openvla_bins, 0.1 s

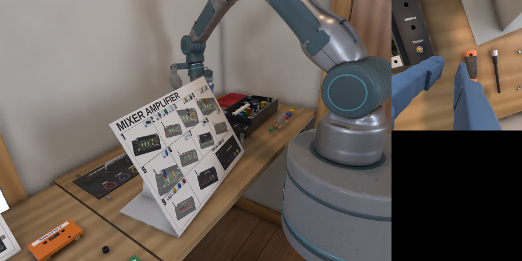R 22 -87 1050, 13 98 14, -93 17 -33, 22. Base. Camera 1282, -7 -90 -43

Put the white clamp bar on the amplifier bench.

142 119 137 121 148 136 62 128 128 128
